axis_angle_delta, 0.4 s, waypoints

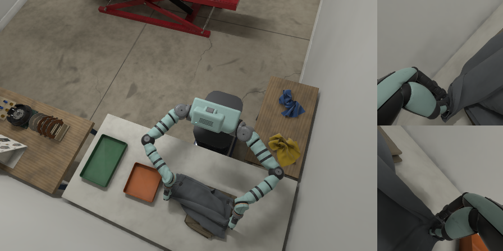R 693 -114 42, 9 0 -100, 100 0 9, 0, tips 13 32 105, 18 43 105, 3 41 105. L 701 325 77, 26 0 -97, -97 0 -26, 0, tips 15 -29 105, 18 -42 106, 3 -38 105. Base. Camera 643 181 1580, -30 -22 -93, -37 92 -10

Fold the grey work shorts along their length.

right position: 0.1 -0.1 -0.1; rotation: 0.29 -0.96 -0.05 0.9; thumb: 0.5 3.6 -2.1; index: -0.2 -2.2 -1.3; middle: 0.1 -1.1 -0.6
left position: 0.1 0.0 -0.2; rotation: 0.46 -0.88 0.14 0.2; thumb: 0.2 -3.4 -1.8; index: -0.3 2.3 -1.3; middle: 0.2 1.0 -0.7
base: 0.0 0.0 0.0
